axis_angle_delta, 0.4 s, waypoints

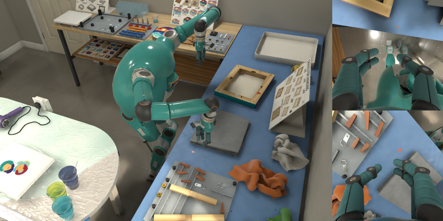R 446 -400 940, -13 -8 -99, -61 79 2, 26, tips 0 -22 146, 12 21 146, -12 21 147. L 293 138 1052, 0 1 -100, -1 -100 -1, 40, tips 0 29 146, 12 -28 147, -12 -28 147. Base. Camera 663 -1352 2027, -29 69 -67, 94 33 -7

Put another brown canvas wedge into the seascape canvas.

right position: 0.7 -5.0 -2.0; rotation: -0.04 0.10 -0.99 32.4; thumb: 0.0 0.0 0.0; index: 0.0 0.0 0.0; middle: 0.0 0.0 0.0
left position: -0.1 -0.1 0.1; rotation: -0.55 0.38 0.74 0.6; gripper: 4.0; thumb: 0.0 0.0 0.0; index: 0.0 0.0 0.0; middle: 0.0 0.0 0.0
base: 0.0 0.0 0.0
